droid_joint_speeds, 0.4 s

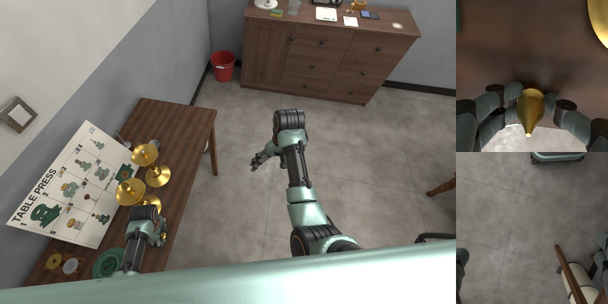R joints 13 -5 94 -5 -107 -90, 482 -208 1017, 0 0 -100, 0 100 0, 126, tips 0 -75 146, 12 74 147, -12 74 147. L joints -9 -1 78 -2 -72 165, 321 237 798, -5 2 -100, 96 -26 -5, 18, tips 0 19 145, 12 -17 147, -12 -16 146. Torso joints 945. Base. Camera 122 -7 1693, 53 -5 -84, -10 -100 0

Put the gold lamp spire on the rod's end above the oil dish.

[0.00, 0.00, 0.01, 0.00, 0.00, 0.00, 0.00, 0.000, 0.000, 0.000, 0.000, 0.000, 0.000, 0.000, 0.000, 0.000, -0.10, -0.01, 0.35, -0.01, -0.25, -0.01, 0.99, 0.000, -0.029, -0.016, 0.000, 0.025, -0.012, 0.000, 0.022, -0.010, 0.000, 0.000, 0.000, 0.000]
